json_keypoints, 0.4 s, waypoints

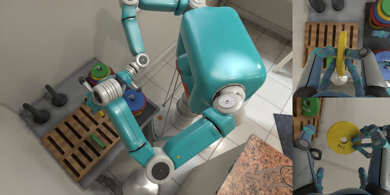R 492 95 974, 73 67 -14, 39 -24 89, 126, tips 0 -70 123, 70 0 124, 0 70 123, -70 0 123. L 552 158 1010, 43 -28 -86, -8 -96 27, 17, tips 0 15 121, 15 0 121, 0 -15 121, -17 0 122. Base. Camera 382 499 1670, -7 -47 -88, -99 11 2
{"right": {"points": [403.8, 15.4, 990.4, 463.4, 113.3, 909.2, 519.9, 77.6, 1039.1], "thumb": [0.0, -70.3, 123.1], "index": [69.8, 0.0, 123.6], "middle": [0.0, 69.7, 123.4], "ring": [-69.8, 0.0, 123.4]}, "left": {"points": [500.2, 191.2, 1112.9, 550.2, 140.1, 1014.8, 553.0, 175.2, 1004.8], "thumb": [0.0, 14.7, 121.1], "index": [15.2, 0.0, 121.0], "middle": [0.0, -15.3, 120.7], "ring": [-17.4, 0.0, 122.5]}, "base": [0.0, 0.0, 0.000]}

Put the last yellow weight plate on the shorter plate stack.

{"right": {"points": [410.3, 17.2, 976.6, 477.3, 121.2, 910.3, 520.9, 74.6, 1041.1], "thumb": [0.0, -70.2, 123.2], "index": [70.3, 0.0, 123.4], "middle": [0.0, 70.2, 123.2], "ring": [-70.5, 0.0, 123.5]}, "left": {"points": [491.4, 182.3, 1120.9, 541.5, 137.3, 1021.0, 543.3, 158.3, 1014.8], "thumb": [-1.0, -3.3, 109.9], "index": [-11.8, 0.0, 102.0], "middle": [-2.5, 10.6, 103.2], "ring": [16.5, 0.0, 94.5]}}
